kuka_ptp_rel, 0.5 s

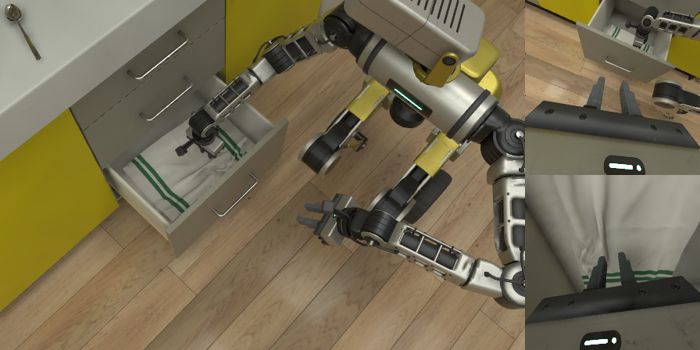R joints 1 32 -4 74 32 -79 -10, 336 -417 212, -6 -1 -100, 9 -100 1, 22. L joints 82 42 -92 118 84 -41 -3, 398 -12 560, 14 -70 -70, -98 -20 0, 28. Torso joints 7. Camera 829 137 1765, -33 -22 -92, -68 73 6

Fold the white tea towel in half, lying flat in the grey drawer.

R: PTP_REL {A1 -1.76, A2 1.91, A3 -5.42, A4 -2.44, A5 -1.29, A6 -12.04, A7 -1.08}
R: GRIP(21.6)
